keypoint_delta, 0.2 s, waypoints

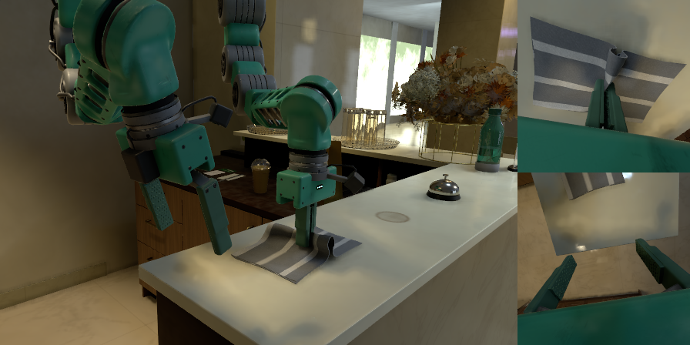R -83 184 484, 21 95 24, 75 0 -66, 104. L 85 278 655, 0 100 0, -65 0 -76, 4. Base. Camera 515, 0 22 98, 100 -2 0

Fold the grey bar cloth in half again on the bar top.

R500500500 L500457500498499495502499504 B500500500
